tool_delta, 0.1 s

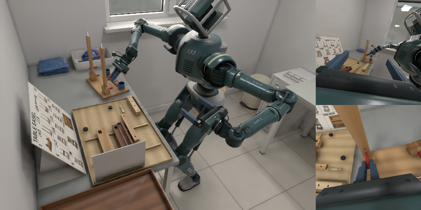R -243 764 1236, -56 71 -43, -60 0 80, 10. L 178 574 750, -71 -14 69, 70 0 71, 110. Base. Camera 876, 4 61 79, 100 -6 0

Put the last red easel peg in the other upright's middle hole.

R502500503500500500490 L500500500 B500500500
